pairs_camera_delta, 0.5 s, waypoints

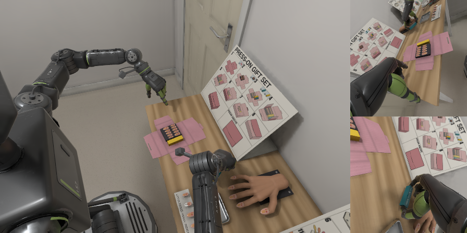R 167 203 741, 21 72 66, 57 -64 51, 40, tips 15 10 119, 15 85 121, 6 43 70, -10 40 62, -21 40 56. L -84 -82 947, 10 67 73, -81 -37 45, 63, tips 15 6 125, 15 -100 126, 6 -44 74, -10 -40 66, -22 -39 59. Base. Camera 1548, -2 -64 -77

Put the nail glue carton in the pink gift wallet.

R: position x=+1 y=-8 z=-13 rotation rx=+0.0 ry=+0.0 rz=+0.1 grip=-16 thumb thumb_x=+0 thumb_y=+10 thumb_z=-1 index index_x=+0 index_y=-11 index_z=-2 middle middle_x=+0 middle_y=+0 middle_z=-5 ring ring_x=-1 ring_y=+1 ring_z=-5 little little_x=+0 little_y=+1 little_z=-4 | L: position x=+0 y=+0 z=+0 grip=-1 thumb thumb_x=+0 thumb_y=+0 thumb_z=+0 index index_x=+0 index_y=+1 index_z=+0 middle middle_x=+0 middle_y=+0 middle_z=+0 ring ring_x=+0 ring_y=+0 ring_z=-1 little little_x=+1 little_y=-1 little_z=+0 | base forward=+0 left=+0 turn_left=+0.0
